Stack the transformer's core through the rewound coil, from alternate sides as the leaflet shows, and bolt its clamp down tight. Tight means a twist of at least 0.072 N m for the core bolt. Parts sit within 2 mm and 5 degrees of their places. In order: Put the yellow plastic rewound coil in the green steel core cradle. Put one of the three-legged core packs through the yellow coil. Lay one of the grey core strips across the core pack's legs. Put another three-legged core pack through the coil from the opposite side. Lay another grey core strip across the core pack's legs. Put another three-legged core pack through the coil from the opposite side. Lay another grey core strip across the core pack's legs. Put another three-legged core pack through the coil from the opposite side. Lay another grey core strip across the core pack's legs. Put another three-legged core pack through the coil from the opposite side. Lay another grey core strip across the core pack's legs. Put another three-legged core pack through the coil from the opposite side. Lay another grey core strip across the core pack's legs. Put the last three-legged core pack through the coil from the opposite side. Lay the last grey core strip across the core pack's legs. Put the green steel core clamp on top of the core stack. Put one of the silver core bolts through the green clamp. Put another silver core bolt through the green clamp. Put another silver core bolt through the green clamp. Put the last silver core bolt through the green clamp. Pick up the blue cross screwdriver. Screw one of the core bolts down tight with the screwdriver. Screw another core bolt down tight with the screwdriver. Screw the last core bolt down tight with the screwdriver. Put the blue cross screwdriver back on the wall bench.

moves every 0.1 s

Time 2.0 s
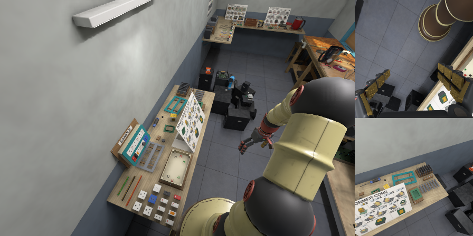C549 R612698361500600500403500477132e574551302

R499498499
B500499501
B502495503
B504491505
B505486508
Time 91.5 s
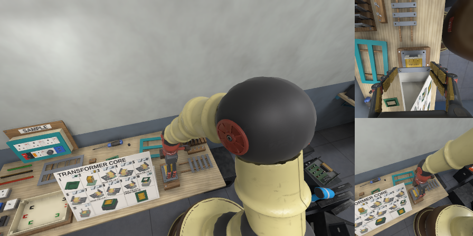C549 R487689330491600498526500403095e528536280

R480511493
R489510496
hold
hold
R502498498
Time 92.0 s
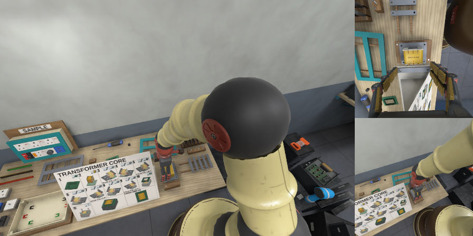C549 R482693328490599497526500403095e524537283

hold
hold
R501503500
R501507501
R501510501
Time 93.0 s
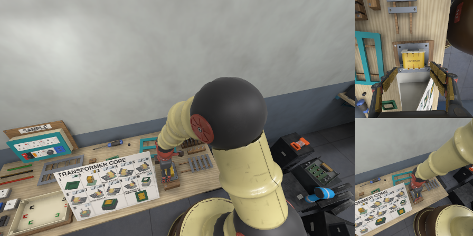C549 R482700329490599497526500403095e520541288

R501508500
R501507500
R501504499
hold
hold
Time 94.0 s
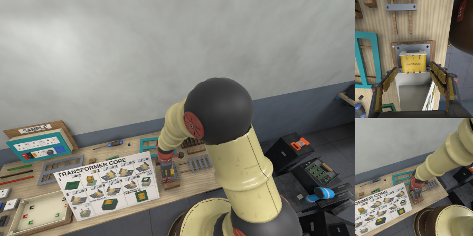C549 R482704329490599496526499403095e518543291

R502501499
R502501499
R501501499
R501502499
hold
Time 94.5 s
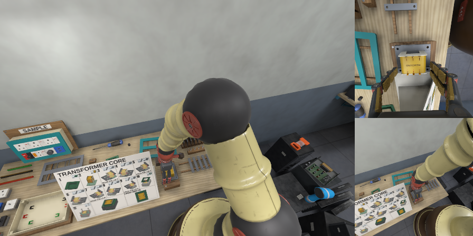C549 R482706329490599496526499403095e517544292

hold
hold
R500501499500500500514
R500501499500500500510
hold
hold
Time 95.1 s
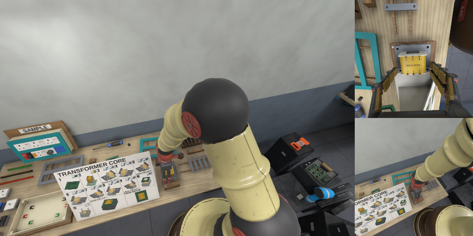C549 R482706329491599497526499403098e517544292

hold
hold
hold
hold
hold
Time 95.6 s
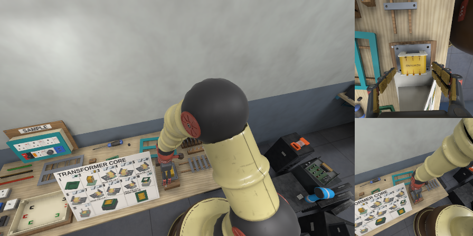C549 R482706329490599496526499403106e517544293

R503485500
R504473501
R506470502500504501500
R508477501499509501500
R508484502498514500500
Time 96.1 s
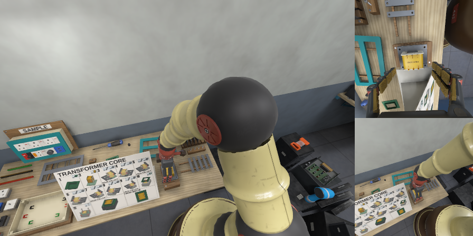C549 R484696329489599497520499402106e523539286

R508489503497517500500
R509492503497519500500
R510492503498519501500
R510491502498518501500
R510491502498518500500
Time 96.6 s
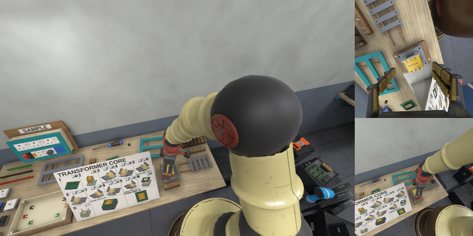C549 R488692331487599496488494401106e528537283

R510493503498518500500
R509495504497518500500
R508495505497518500500
R508495506497518500500
R508496505497518500500
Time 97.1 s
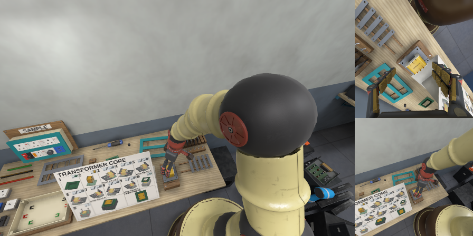C549 R492690333485599496456490411106e530536283

R508496505496518500500
R508496505497518500500
R509495505497519500500
R509495505497519500500
R508495505497518501500
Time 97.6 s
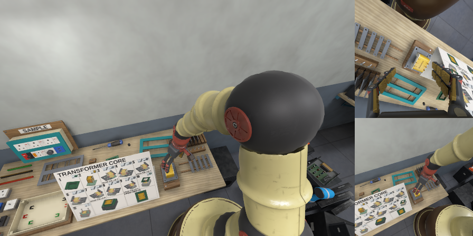C549 R496688336483598495429484431106e532535283

R507495505497518501500
R508495505497518500500
R508495505497518500500
R508496505496518500500
R508496505496518500500
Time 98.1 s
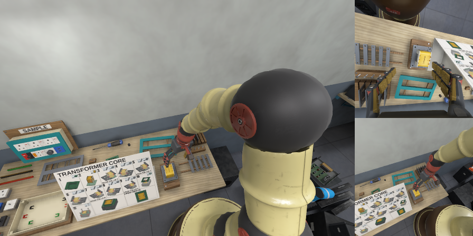C549 R499686339481598495411480459106e534535284

R508496505497517500500
R506497502499510500500
R503498500500504500500
hold
hold
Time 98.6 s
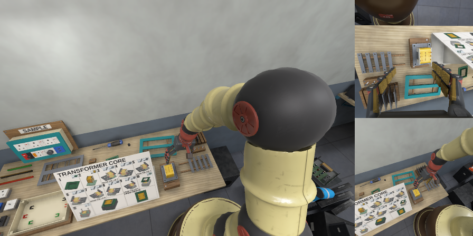C549 R501686341480598495405479475106e535535284

R507498507497504504500
R512497514495510509500
R516497520493513511500
R516497520493513511500
R515497519493512510500
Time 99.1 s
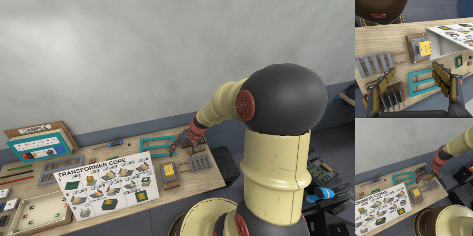C549 R506685348465593491407465493106e539537291

R515497519492512510500
R515498520491512510500
R516499522491512509500
R516501522491512509500
R516501522490511509500
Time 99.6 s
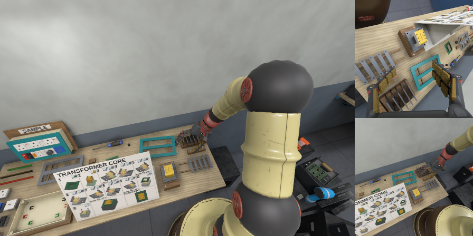C549 R514685359447584486415450519106e547543305

R516502521490511509500
R515502522489511509500
R514503521489510509500
R514504521489510509500
R514504521488510509500
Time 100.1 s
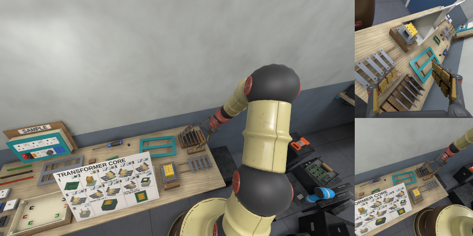C549 R521687370432571482430444545106e557554321

R514504521488509509500
R514504520487508509500
R513505519487508509500
R512506519487508508500
R511507519487508508500
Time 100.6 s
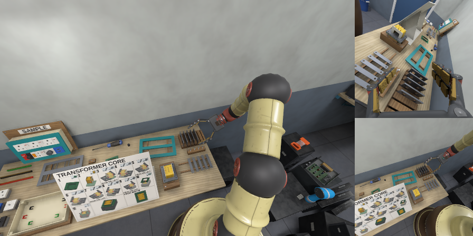C549 R528690381419554478447448567106e567570334

R510508517486507508500
R509509515486506509500
R508510515485506509500
R507510514485506508500
R506511513485505508500
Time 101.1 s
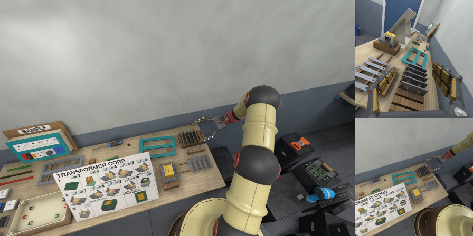C549 R533695390410535475462462584106e575589345

R506511512485505508500
R505512510485504508500
R504512508485504508500
R503514506485503508500
R502516506484502508500
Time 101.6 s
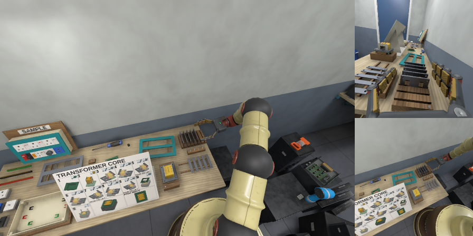C549 R536702396404514474472482594106e580609353

R500516504484502508500
R499517502485502508500
R499518500491501505500
R499519499
R499512499
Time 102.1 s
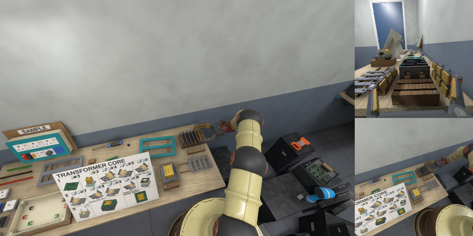C549 R537712397403499474474499597106e582628356

hold
hold
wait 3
R499498499
hold
hold
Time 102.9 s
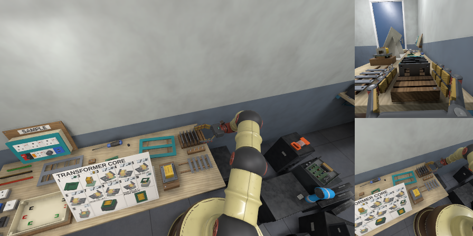C549 R537714397403500474474499597106e582629356

R496498499500500500497
R494499499
R493499499
R494499499
hold
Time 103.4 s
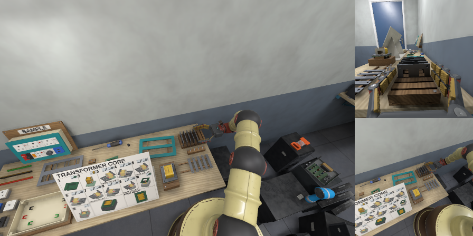C549 R534714398403500474474499597103e580629357

R498498499
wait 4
R499499499500500500489
hold
hold
hold
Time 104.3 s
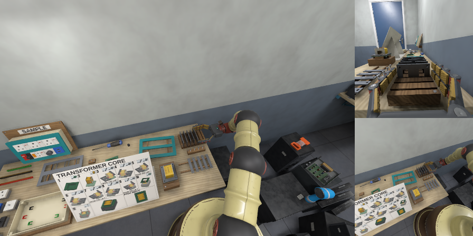C549 R534714398403499474474499597103e580629357

hold
hold
hold
hold
R499498499500500500495
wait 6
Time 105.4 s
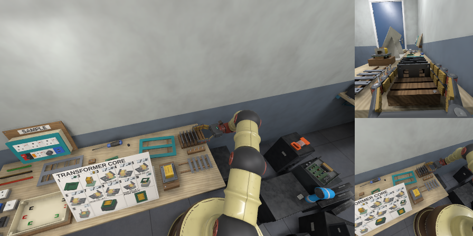C549 R534714398403499474474499597096e580629357

R499491498
R499484498
R499480499
R499480499
R501473496
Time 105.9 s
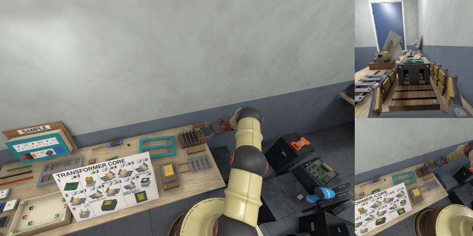C549 R534706397403500474474499597096e580623356

R502464491
R500462484500500499500
R495467480501499498500
R489475475502499495500
R485482470502499492500
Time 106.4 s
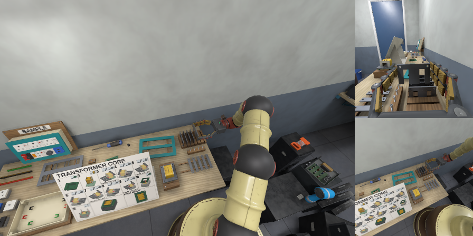C549 R531691388403505475475499597096e579603351

R482486466502499491500
R481487465503499491500
R481488465503499490500
R481488465503499490500
R481488465503499490500
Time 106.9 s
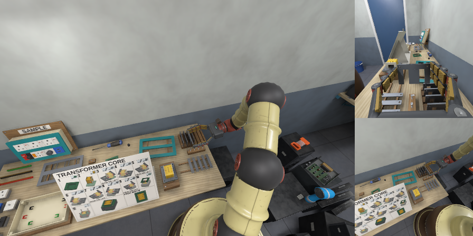C549 R522685371406522476475499597096e572580340

R482489465503499490500
R482489464503499490500
R481489464502499491500
R479490466502499491500
R478492469502499491500
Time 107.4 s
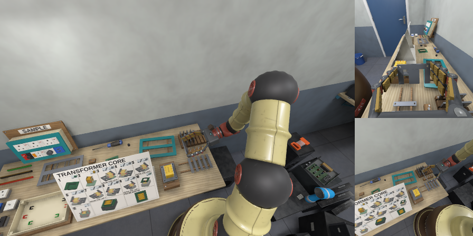C549 R512681354411539477474498597096e563562326

R474494471502499492500
R472495472502500493500
R471496472502500494500
R471497472502500494500
R471497471502499494500
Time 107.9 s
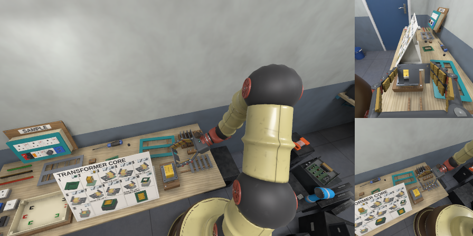C549 R498680340417551478474498597096e552550314

R471497471501500494500
R471498473501500494500
R471499477502500494500
R469502482502500495500
R468504486501500496500
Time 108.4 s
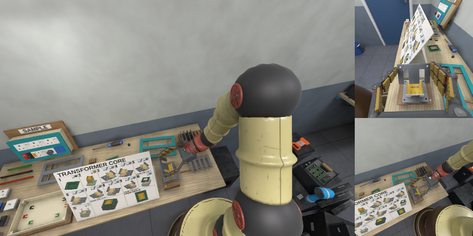C549 R482681328423560480473499596096e541543302

R479503491
Re493496507
Re498497509
Re498497508
R501498500500500500500
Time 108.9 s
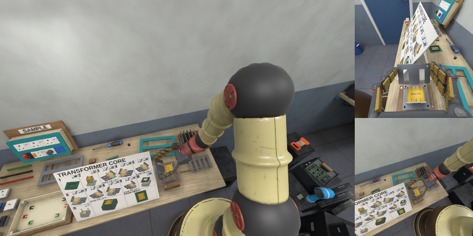C549 R478681327423561480474499596096e537543301

R500499499
R499503500501500499500
R499507500500500498500
R499509501500500497500
R499510501
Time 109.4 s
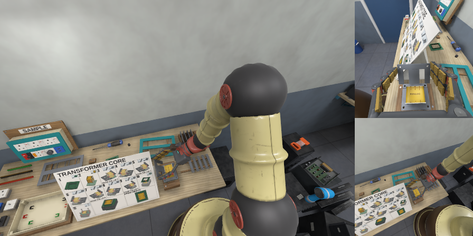C549 R477685327425563480473499596096e536544303

R499510501501501498500
R499510501501501497500
R500509501501500497500
R500509500501500497500
R500509499501500497500
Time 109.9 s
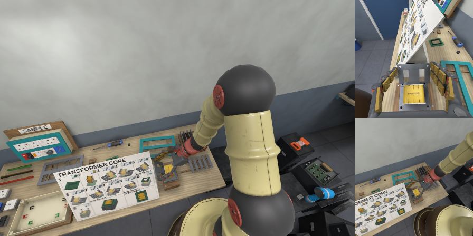C549 R476691328428567481474500597096e534546306

R500508498501500497500
R501508499501500497500
R501508499501500497500
R501505499
hold
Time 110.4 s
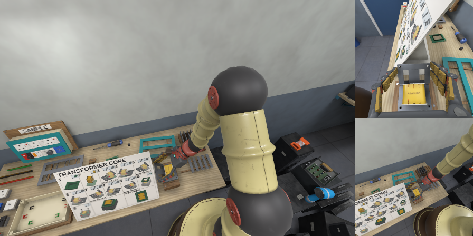C549 R476696327432571482474500596096e532548308

hold
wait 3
R502498500
hold
hold
hold
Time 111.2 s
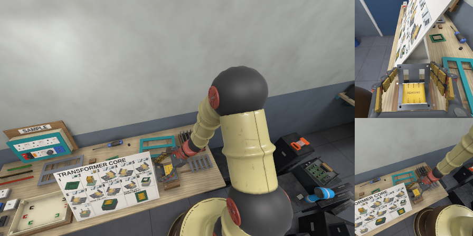C549 R476695328432571482474500596096e532548308

R501499499500501499500
R501499498
R501498497500500498500
hold
R501498499
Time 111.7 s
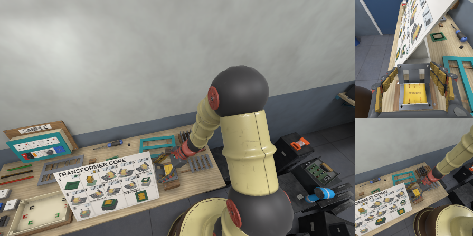C549 R476696327433572482474500597096e531547307

hold
Re497498507
hold
hold
R501500499501500497500
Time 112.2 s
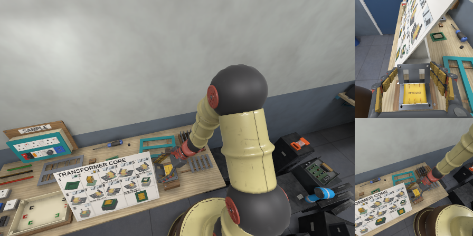C549 R476696327433572482474500597096e531547307

R501501499502501495500
R501501499502500494500
R502501499502500494500
R502501499502500493500
R502501499502500493500
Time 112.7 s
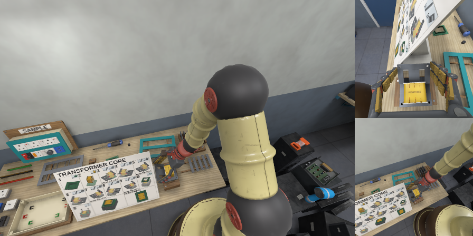C549 R476697327441579485475500597096e529544303

R502500499502500494500
R502500499502500494500
R502500499502500494500
R502501499502500494500
R503501499501500494500
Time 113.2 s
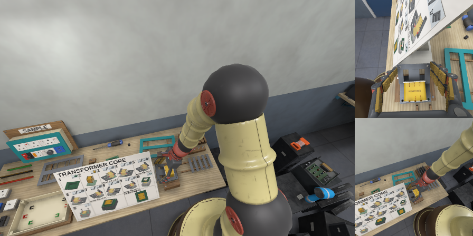C549 R477699327452587488474499597096e526542299

R503501499501500494500
R503501500502500494500
R502500499502500494500
R501500499502500494500
R501500499501500494500
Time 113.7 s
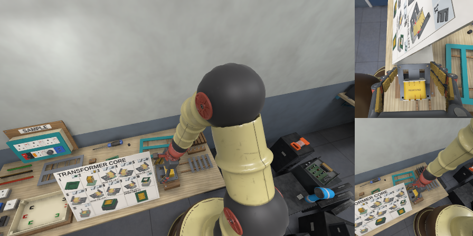C549 R477700327462592490474499597096e523541297

hold
hold
R502498500
hold
R501499499501500500500
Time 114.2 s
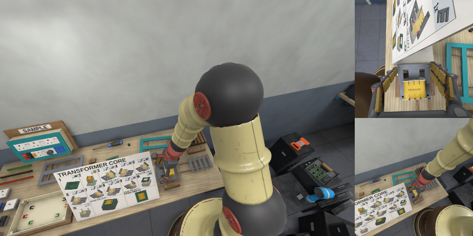C549 R478700327463593490474500597096e522540297

R502500499501500498500
R504500499501500495500
R505501500501500494500
R505501500502500494500
R505501500502500494500
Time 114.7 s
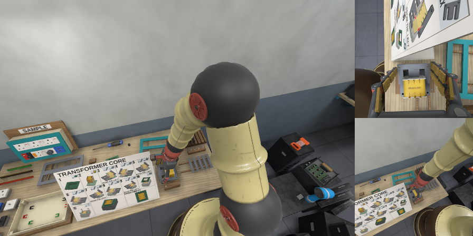C549 R479701328471596493474500597096e521540296

R504500500502500494500
R504501500501500494500
R504501500501500494500
R505501500502500494500e495502499
R506501500502500494500e495503498
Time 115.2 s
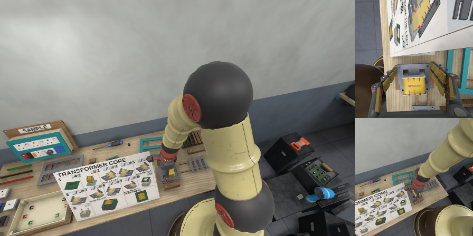C549 R481702328482598495474500597096e518539296

R507500500502500494500
R507500501502500494500
R507502500502500494500
R506502500501500494500
R504500500501500496500
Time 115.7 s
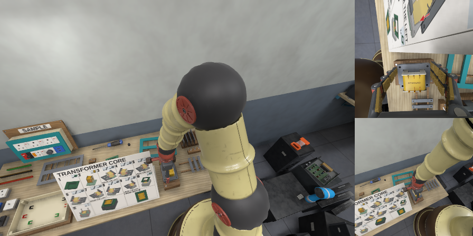C549 R484703329492600498474500597096e515539295

hold
hold
hold
R501499499500501499500
R501500500500501498500
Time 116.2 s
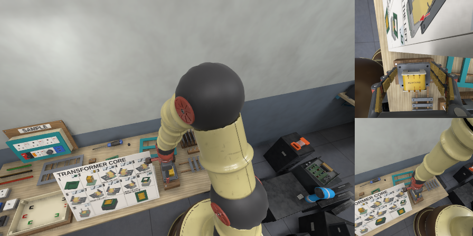C549 R484704329494600499474500597096e514539295

R501500499501500498500
R501500499501500498500
R502500499501500498500
R502501500500500498500
hold
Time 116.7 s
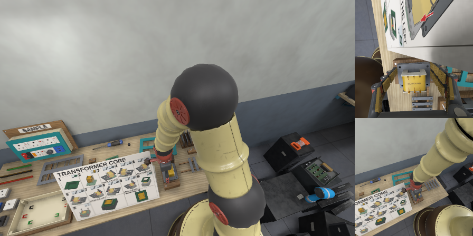C549 R484705329498600499474500597096e512540296

R501499499500500499500
R501498499
hold
R501499499500500500514
R501499499500500500510
hold
